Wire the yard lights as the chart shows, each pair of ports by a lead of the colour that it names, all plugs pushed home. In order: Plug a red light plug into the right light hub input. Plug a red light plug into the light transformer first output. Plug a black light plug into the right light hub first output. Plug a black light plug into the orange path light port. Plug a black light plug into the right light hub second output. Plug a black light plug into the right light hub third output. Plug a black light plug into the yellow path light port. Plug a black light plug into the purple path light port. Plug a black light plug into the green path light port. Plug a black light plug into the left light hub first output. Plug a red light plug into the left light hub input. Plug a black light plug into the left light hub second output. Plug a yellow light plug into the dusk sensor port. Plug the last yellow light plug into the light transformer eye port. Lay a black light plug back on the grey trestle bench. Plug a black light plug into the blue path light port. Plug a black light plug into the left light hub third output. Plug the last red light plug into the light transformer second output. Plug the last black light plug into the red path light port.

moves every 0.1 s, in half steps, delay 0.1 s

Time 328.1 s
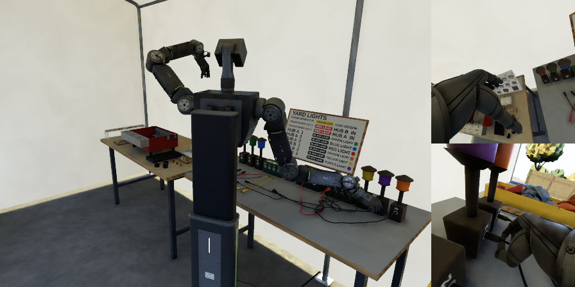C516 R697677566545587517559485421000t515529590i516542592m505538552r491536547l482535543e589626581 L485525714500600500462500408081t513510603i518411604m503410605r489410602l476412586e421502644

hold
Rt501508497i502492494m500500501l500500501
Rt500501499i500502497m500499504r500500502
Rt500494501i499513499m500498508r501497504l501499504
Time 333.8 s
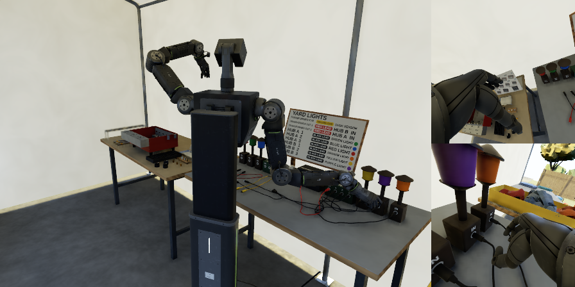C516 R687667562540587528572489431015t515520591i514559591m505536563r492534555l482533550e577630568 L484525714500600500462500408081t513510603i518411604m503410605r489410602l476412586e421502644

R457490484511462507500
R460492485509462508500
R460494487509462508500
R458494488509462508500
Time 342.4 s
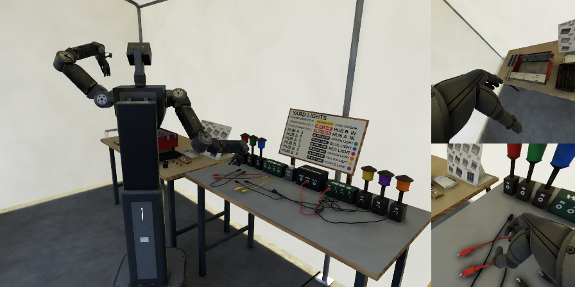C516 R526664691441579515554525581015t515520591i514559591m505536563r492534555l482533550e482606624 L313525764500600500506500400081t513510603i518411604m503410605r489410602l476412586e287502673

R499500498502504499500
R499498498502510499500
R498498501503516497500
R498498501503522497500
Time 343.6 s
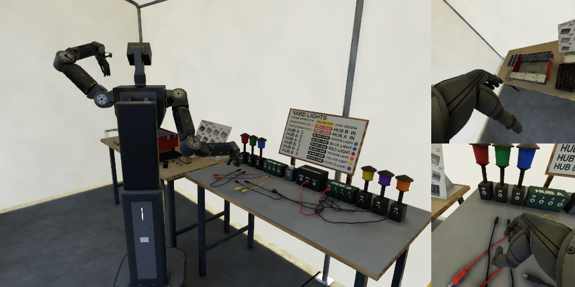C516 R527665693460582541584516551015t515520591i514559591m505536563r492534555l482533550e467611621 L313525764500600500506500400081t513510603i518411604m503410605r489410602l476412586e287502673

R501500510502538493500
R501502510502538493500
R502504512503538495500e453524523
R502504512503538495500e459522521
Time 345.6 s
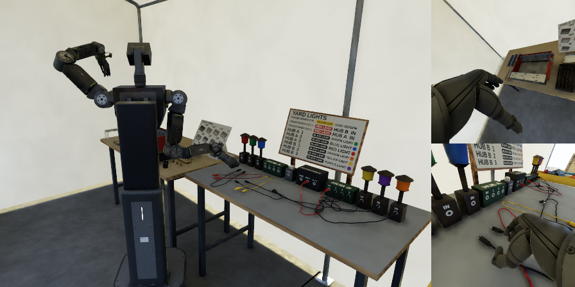C516 R532675713533583545580500440015t515520591i514559591m505536563r492534555l482533550e438630663 L313525764500600500506500400081t513510603i518411604m503410605r489410602l476412586e287502673

R506512525499522498500e519504534
R505508517499518498500e518502524
R503504510
hold
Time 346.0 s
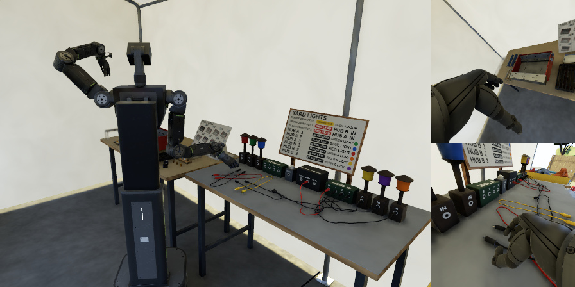C516 R533677717540583540572499431015t515520591i514559591m505536563r492534555l482533550e441631668 L313525764500600500506500400081t513510603i518411604m503410605r489410602l476412586e287502673

R502500499
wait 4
R501502497
hold
hold
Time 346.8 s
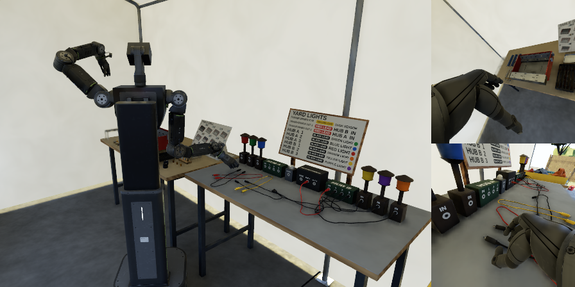C516 R533677717540583540572499431015t515520591i514559591m505536563r492534555l482533550e441631668 L313525764500600500506500400081t513510603i518411604m503410605r489410602l476412586e287502673

hold
R508500498501502502500e510502499
R513502500501504502500e521502500
R520506502501508502500e528502504
R522512504500510500500e534502508
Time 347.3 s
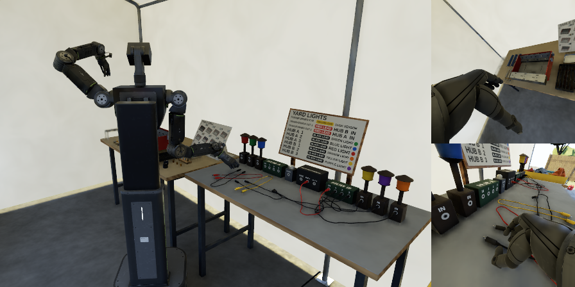C516 R534677717540583540571500430015t515520591i514559591m505536563r492534555l482533550e442631668 L312525764500600500506500400081t513510603i518411604m503410605r489410602l476412586e287502673

R529520506500510500500e542502508
R532526507500510500500e550500507
R525530505e542498508
R516530503e528498508
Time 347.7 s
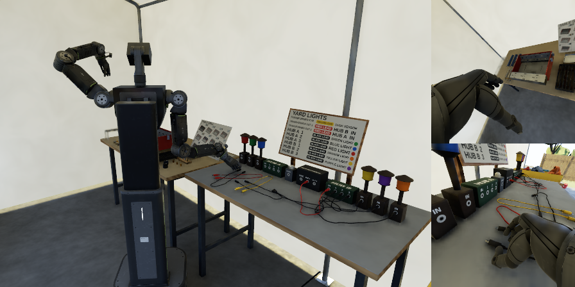C516 R539680718542583537567499426015t515520591i514559591m505536563r492534555l482533550e449631669 L313525764500600500506500400081t513510603i518411604m503410605r489410602l476412586e287502673

R509526501
R504518501
R502510499
hold
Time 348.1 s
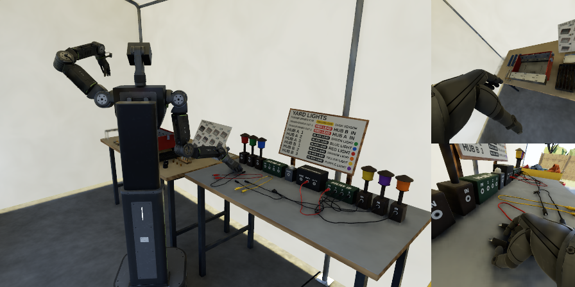C516 R541685719542583537566500425015t515520591i514559591m505536563r492534555l482533550e453631670 L313525764500600500506500400081t513510603i518411604m503410605r489410602l476412586e287502673

R502502499
hold
hold
hold
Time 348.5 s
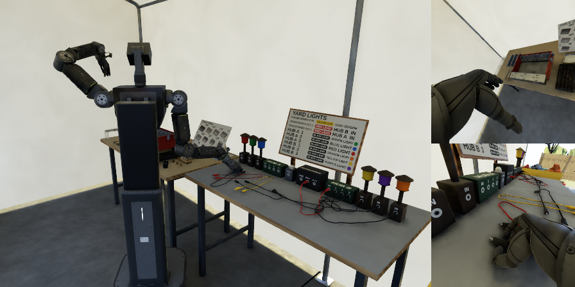C516 R541686719542583537566500425015t515520591i514559591m505536563r492534555l482533550e454631671 L313525764500600500506500400081t513510603i518411604m503410605r489410602l476412586e287502673

R499500498
hold
R499502498
hold
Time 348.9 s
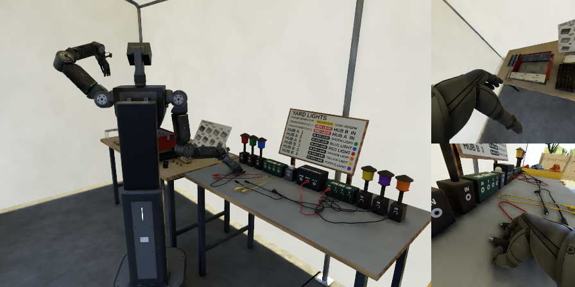C516 R541686719542583537566500425015t515520591i514559591m505536563r492534555l482533550e453631671 L313525764500600500506500400081t513510603i518411604m503410605r489410602l476412586e287502673

R501504497
Rt500503500i500498501
Rt500505500i500496501
Ri501495500
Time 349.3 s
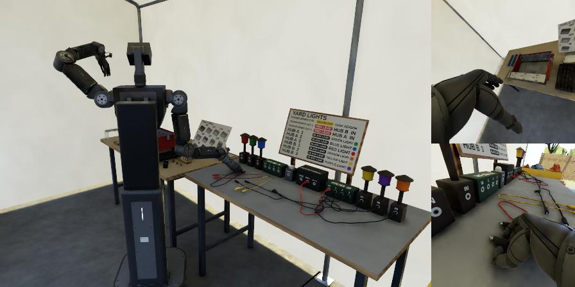C516 R541686719542583537566500425015t515520591i514558591m505536563r492534555l482533550e454631671 L313525764500600500506500400081t513510603i518411604m503410605r489410602l476412586e287502673

Rt500503500i501494500
Rt500502500i501494500
Ri500495500
Rt500502500i500495500
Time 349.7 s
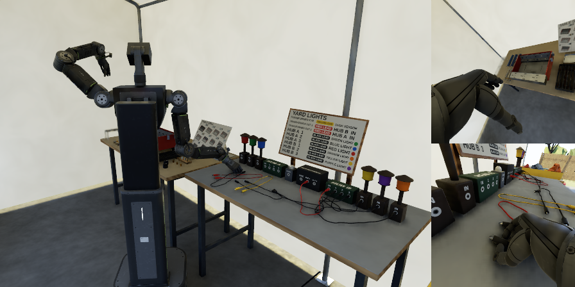C516 R541686719542583537566500425007t515525591i515552592m505536563r492534555l482533550e454631671 L313525764500600500506500400081t513510603i518411604m503410605r489410602l476412586e287502673

Ri501495500
Rt500498500
Rt500502498i500497498m500500499
R500502500t501507497i501494496m500500498r500500498l500500498
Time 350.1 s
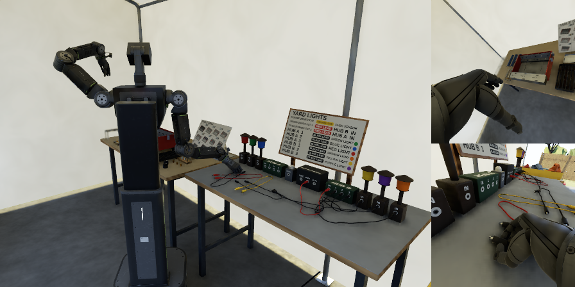C516 R541686719542583537566500425004t514525591i516547593m505536563r492534555l482533550e454631671 L313525764500600500506500400081t513510603i518411604m503410605r489410602l476412586e287502673

Rt501509497i501493496m500500497
Rm500500497r500500498l501500498
R499502498m500500497r500500498l501500498
Rt501508497m500500497r500500498
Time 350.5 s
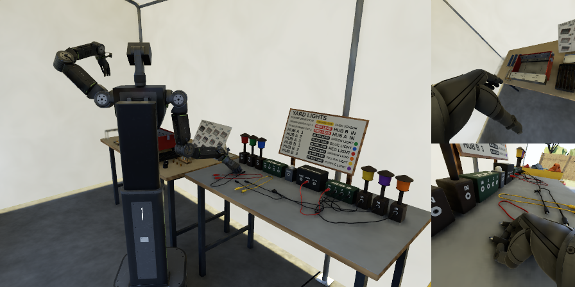C516 R541687719542583537566500425003t515526590i516546592m505536560r492534554l482533548e454631671 L313525764500600500506500400081t513510603i518411604m503410605r489410602l476412586e287502673

Rr500500498l500500498
R501502497m500500497r500500498l500500498
hold
Rm500500498r500500498l500500498
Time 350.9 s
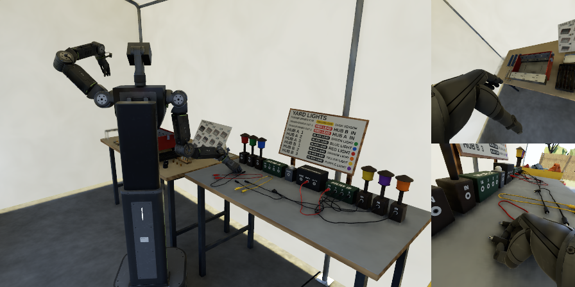C516 R541687719542583537566500425003t515526590i515546592m506536556r492534551l483533546e454631671 L313525764500600500506500400081t513510603i518411604m503410605r489410602l476412586e287502673

hold
Rm500501498r500501498l500501499
hold
hold
R501494497
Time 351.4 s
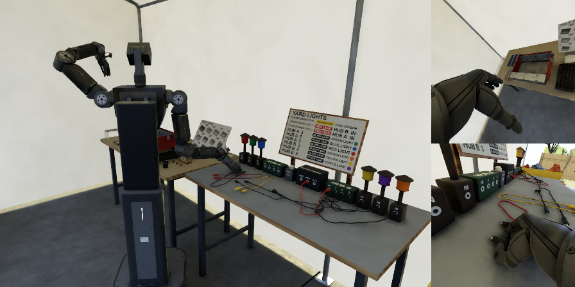C516 R541687719542583537566500425003t515526590i516546592m506537553r492535549l482534544e454631671 L313525764500600500506500400081t513510603i518411604m503410605r489410602l476412586e287502673

R501486497r500501499l500501499
R501474497
R502464499500502500500
R507460510495504497500
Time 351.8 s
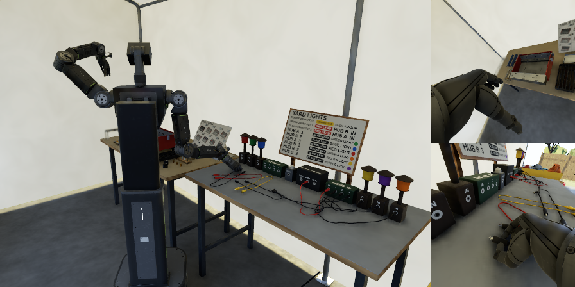C516 R541684719542583537566500425003t515526591i515547592m506537553r492536548l482535543e453631670 L313525764500600500506500400081t513510603i518411604m503410605r489410602l476412586e287502673

R516460524488508495500
R526466542484508495500
R533476550484510495500
R538486555486510494500
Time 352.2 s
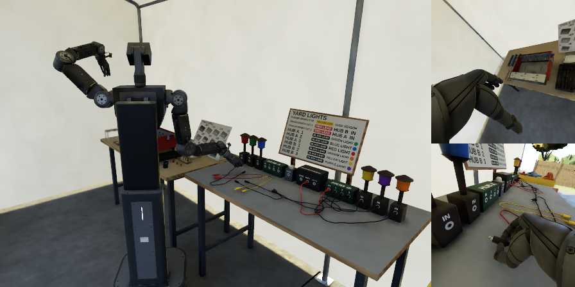C516 R544678723545584529563493422003t515526591i515547592m506537553r492536548l482535543e455631675 L312525764500600500506500400081t513510603i518411604m503410605r489410602l476412586e287502673

R540492552488508495500
R539496544491504497500
R534500533496502499500
R528504523
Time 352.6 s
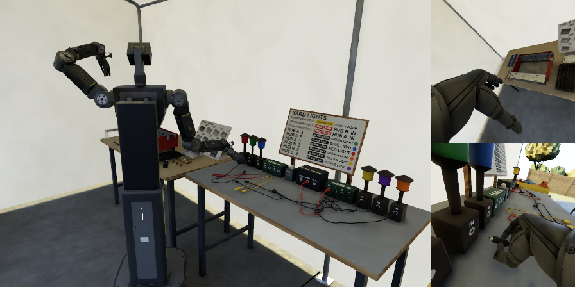C516 R551677732549585521559485421003t515526591i515547592m506537553r492536548l482535543e463627688 L313525764500600500506500400081t513510603i518411604m503410605r489410602l476412586e287502673

R519504515
R511502507
hold
hold
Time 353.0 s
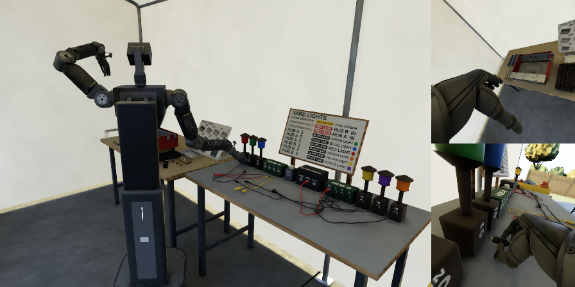C516 R554677735549585521559486420003t515526591i515547592m506537553r492536548l482535543e468625692 L313525764500600500506500400081t513510603i518411604m503410605r489410602l476412586e287502673

hold
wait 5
R503498501501502497500
R506496505501504497500
R508494506501506497500
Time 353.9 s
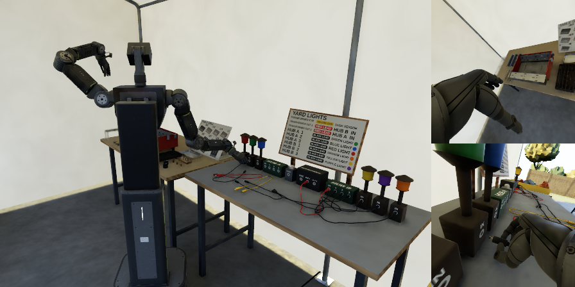C516 R554677735549585521559486420003t515526591i515547592m506537553r492536548l482535543e468625692 L313525764500600500506500400081t513510603i518411604m503410605r489410602l476412586e287502673

R508494506502508499500
R506496505
hold
hold
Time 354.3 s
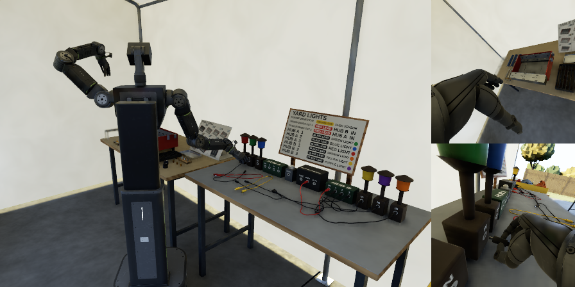C516 R556677736551584519555486418003t515526591i515547592m506537553r492536548l482535543e469624695 L313525764500600500506500400081t513510603i518411604m503410605r489410602l476412586e287502673

hold
hold
R502498499
R504498501
R507498502
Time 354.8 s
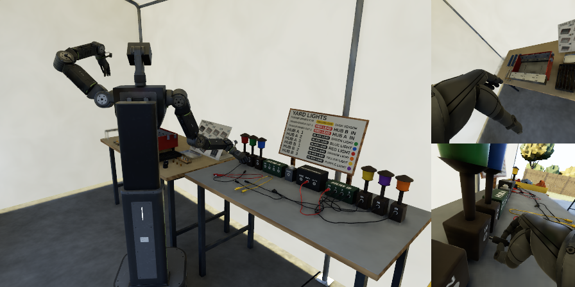C516 R556677736551584519555486418003t515526591i515547592m506537553r492536548l482535543e470623695 L313525764500600500506500400081t513510603i518411604m503410605r489410602l476412586e287502673

R507500502
R507500502
R507498502
R506498505
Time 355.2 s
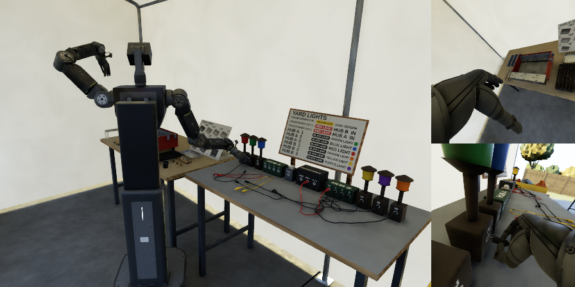C516 R557677737551584519555486418003t515526591i515547592m506537553r492536548l482535543e471623696 L313525764500600500506500400081t513510603i518411604m503410605r489410602l476412586e287502673

R506498505
R506498505
R507498502
R509500503
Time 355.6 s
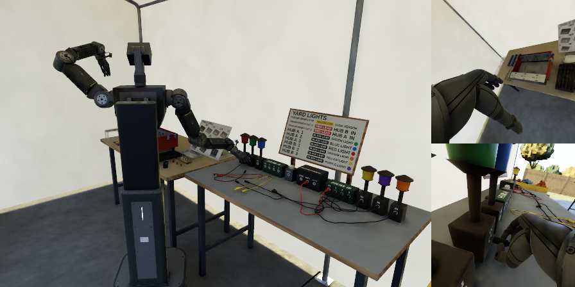C516 R558677738551584519555486418003t514527590i515547592m506537553r492536548l482535543e472622697 L313525764500600500506500400081t513510603i518411604m503410605r489410602l476412586e287502673

R509500503
R509498503
R509498503
R501500497
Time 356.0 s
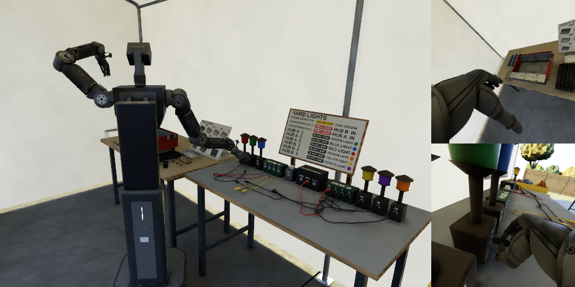C516 R559676738551584519555486418003t513527590i515547592m506537553r492536548l482535543e473621698 L312525764500600500506500400081t513510603i518411604m503410605r489410602l476412586e287502673

hold
hold
hold
hold
